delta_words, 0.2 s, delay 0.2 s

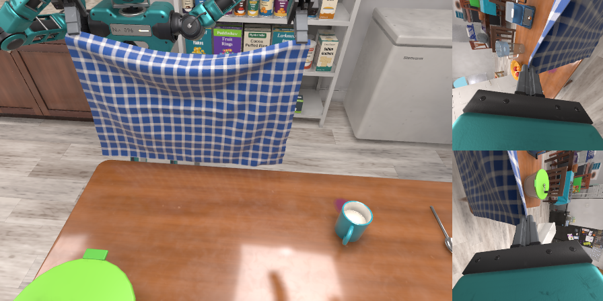R -406 303 781, 17 61 -77, 11 -79 -60, 2. L 194 303 732, 0 61 -79, 1 79 61, 2. Camera 761, 0 69 72, 100 -1 0

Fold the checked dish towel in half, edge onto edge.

R left 1 down 33 near 13 tipnear 1 close 2 L left 2 down 34 near 13 tipaway 0 close 2
